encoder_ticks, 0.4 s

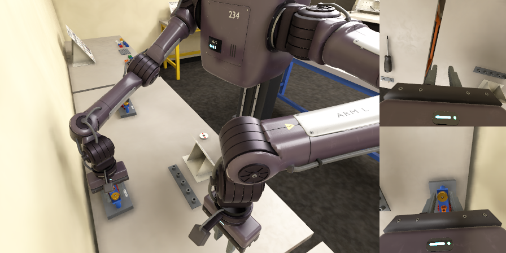R joints 54 -4 -45 32 -71 -55 17, 566 -20 84, -1 0 -100, 99 -13 -1, 34. L joints 87 69 -102 106 -76 -5 126, 430 344 211, 0 0 -100, 0 -100 0, 28. Torso joints 875. Base. Camera 630 475 699, -49 -63 -60, -79 61 0
2658,2007,1533,2410,1242,1427,2246,34,3041,2835,889,3250,1183,1991,3479,28,875,0,0,2048

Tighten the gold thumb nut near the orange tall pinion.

2662,2003,1532,2401,1244,1427,2241,0,3041,2835,889,3249,1183,1991,3478,28,875,0,0,2048
